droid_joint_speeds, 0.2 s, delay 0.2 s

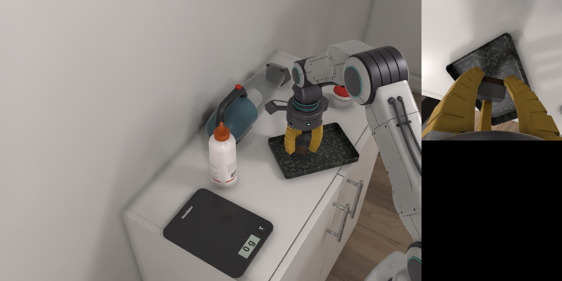R joints 37 51 81 48 105, 461 -305 840, 0 0 -100, 61 -79 0, 45. Torso joints 455. Camera 133 517 1768, 42 -55 -72, -82 -56 -5

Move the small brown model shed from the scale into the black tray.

[0.00, 0.10, 0.02, -0.12, 0.00, 0.75, 0.000]
